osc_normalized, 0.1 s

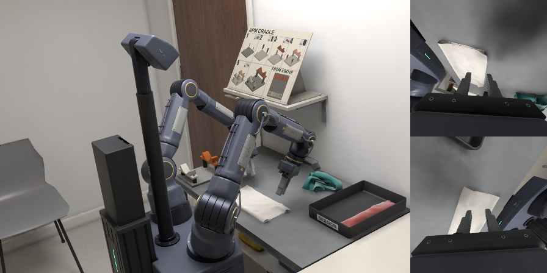R 433 -62 80, -47 9 -88, -79 -49 37, 31. L 448 164 72, -24 -59 -77, 97 -6 -26, 34. Base. Camera -540 -1269 913, 46 82 -35, 85 -52 -11

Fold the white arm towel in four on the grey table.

[-0.017, 0.028, 0.002, 0.020, -0.046, 0.089, 0.44, 0.002, 0.025, 0.042, -0.057, -0.063, 0.013, 0.31, 0.000, 0.000, 0.000]
